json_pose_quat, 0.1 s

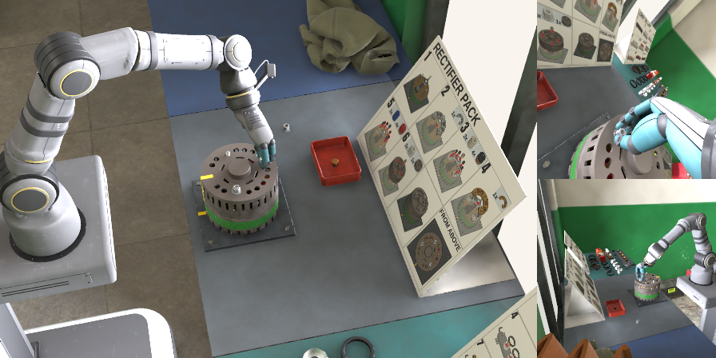R 496 10 134, 1 1 -100, 21 -98 0, 6, tips 12 30 104, 21 47 106, 5 49 106. Base. Camera 315 -1001 1279, 12 64 -76, 98 -21 -2
{"arm": {"position": [0.496, 0.010, 0.134], "rotation": [0.002, -0.994, -0.108, -0.004], "gripper": 0.006, "thumb": [0.012, 0.030, 0.104], "index": [0.021, 0.047, 0.106], "middle": [0.005, 0.049, 0.106]}, "base": [0.000, 0.000, 0.000]}

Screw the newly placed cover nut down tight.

{"arm": {"position": [0.496, 0.010, 0.133], "rotation": [-0.001, -0.999, 0.045, 0.001], "gripper": 0.000, "thumb": [0.014, 0.033, 0.103], "index": [0.019, 0.044, 0.105], "middle": [0.005, 0.045, 0.104]}}
